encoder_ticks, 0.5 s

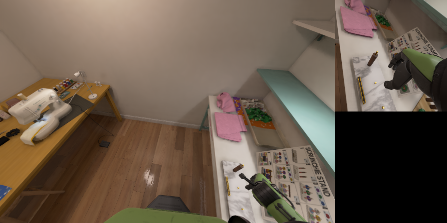R joints -38 50 116 -65 89, 280 -432 939, -1 -1 -100, 60 -80 0, 45, tips 15 17 124, 24 76 126, 6 77 125, -10 40 66. Torso joints 898. Base. Head 5 48. Camera 127 6 1652, 67 6 -74, 9 -100 0
1615,2615,3365,1304,3064,45,15,17,124,24,76,126,6,77,125,-10,40,66,898,0,0,2048,2104,2594

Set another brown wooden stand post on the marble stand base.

1543,2609,3347,1289,3262,45,15,16,124,24,76,126,6,77,125,-10,40,66,898,0,0,2048,2105,2596
